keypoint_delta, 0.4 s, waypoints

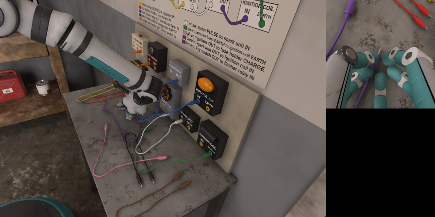R -115 517 699, -37 73 58, 92 21 32, 21, tips 0 -19 146, 17 -5 145, 11 15 145, -11 15 145, -18 -6 145. Base. Camera 553, 3 59 80, 100 -5 0

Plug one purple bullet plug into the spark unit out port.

R499519501496499498505501501t500498501i503499502m501503502r498503502l497500502 B500500500
